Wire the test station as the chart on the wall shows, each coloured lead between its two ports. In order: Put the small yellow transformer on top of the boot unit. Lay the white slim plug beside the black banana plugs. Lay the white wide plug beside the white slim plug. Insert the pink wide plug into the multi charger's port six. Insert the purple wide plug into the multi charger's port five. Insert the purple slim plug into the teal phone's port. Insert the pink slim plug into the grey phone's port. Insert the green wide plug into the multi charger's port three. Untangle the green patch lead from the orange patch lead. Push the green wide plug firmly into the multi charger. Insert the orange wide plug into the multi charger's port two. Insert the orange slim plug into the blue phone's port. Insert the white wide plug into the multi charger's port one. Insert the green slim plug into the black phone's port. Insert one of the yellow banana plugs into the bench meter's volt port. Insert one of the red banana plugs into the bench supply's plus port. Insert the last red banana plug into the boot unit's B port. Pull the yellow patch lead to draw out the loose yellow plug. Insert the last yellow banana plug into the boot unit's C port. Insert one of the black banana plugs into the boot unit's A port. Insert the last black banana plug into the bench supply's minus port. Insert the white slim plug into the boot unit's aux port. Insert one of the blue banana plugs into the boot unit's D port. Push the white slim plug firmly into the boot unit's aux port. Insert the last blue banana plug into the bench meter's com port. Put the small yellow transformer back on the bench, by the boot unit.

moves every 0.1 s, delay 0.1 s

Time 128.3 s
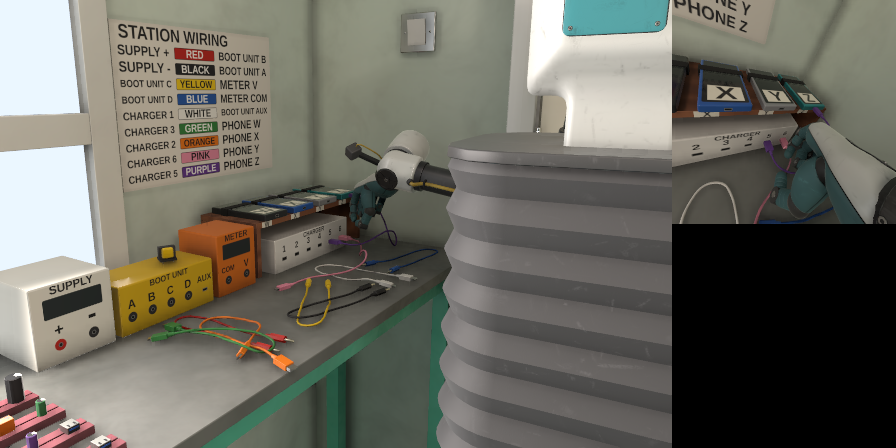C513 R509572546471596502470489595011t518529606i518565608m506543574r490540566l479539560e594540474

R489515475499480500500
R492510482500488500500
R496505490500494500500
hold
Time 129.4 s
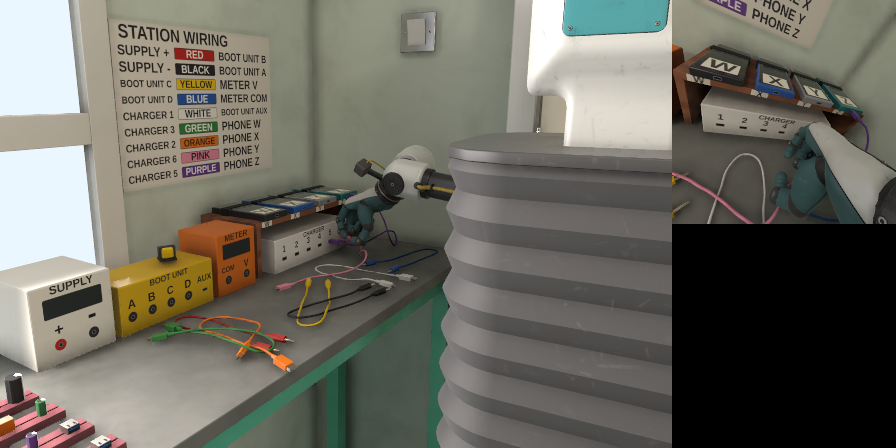C513 R505578537471596494448490585011t518529606i518565608m506543574r490540566l479539560e596541471

B500510512
R499499499 B499525528
B498538543
B498543551
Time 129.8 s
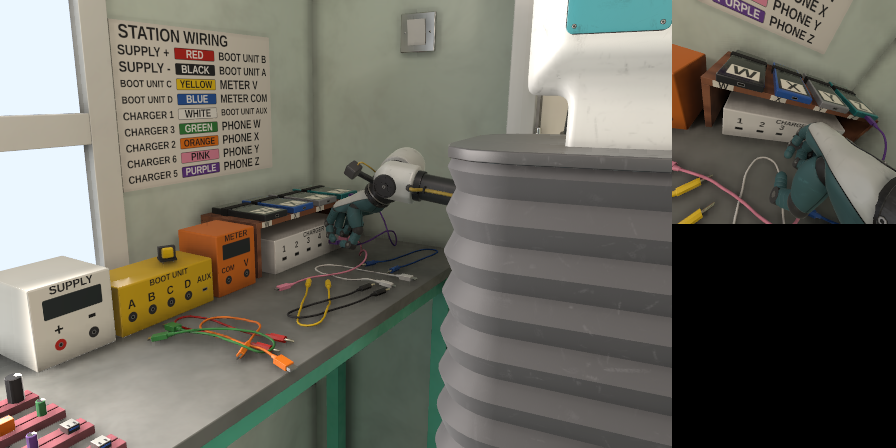C513 R497578528472596492443490582011t518529606i518565608m506543574r490540566l479539560e592541467

B499540547
B500529534
R504501506 B500513516
R505501508499500501500
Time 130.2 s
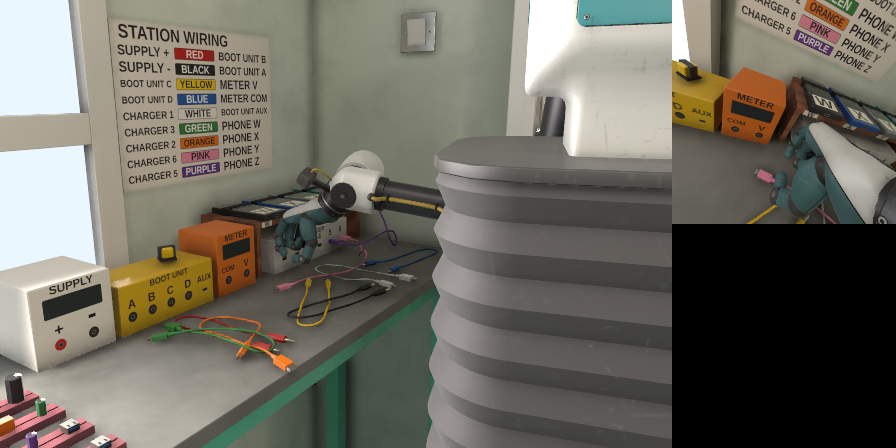C513 R476578501473596490434489574011t518529606i518565608m506543574r490540566l479539560e578541454

hold
hold
hold
hold
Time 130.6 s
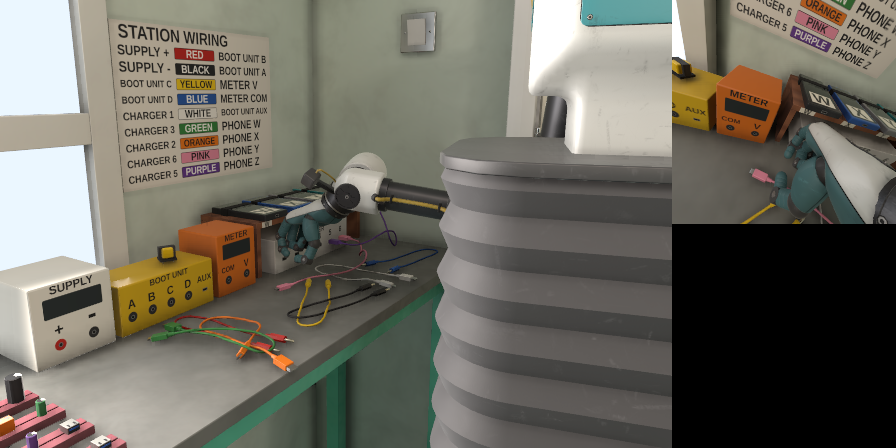C513 R478578505472595489434490574011t518529606i518565608m506543574r490540566l479539560e579541455

R498498496
hold
hold
hold
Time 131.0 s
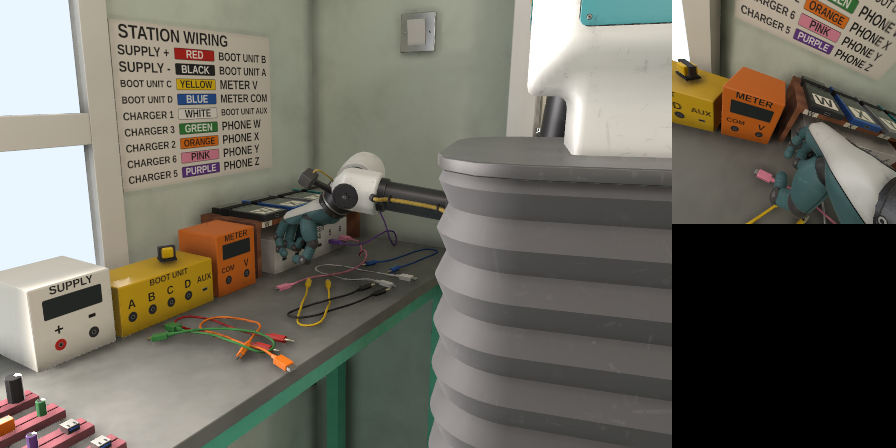C513 R477578503472596489434489574011t518529606i518565608m506543574r490540566l479539560e578541454

hold
R497508495
R495518492
R493525491500501500500
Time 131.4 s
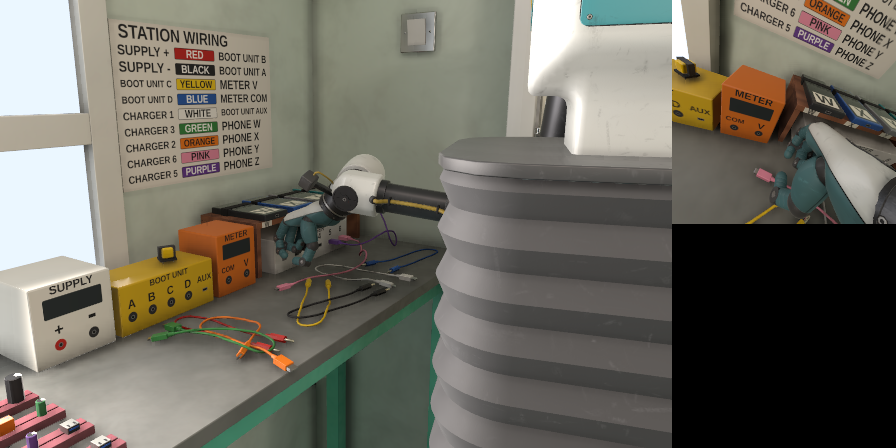C513 R477580503473596489434489574011t518529606i518565608m506543574r490540566l479539560e578541454

R493524493
R495520496
R498516498
R500511500
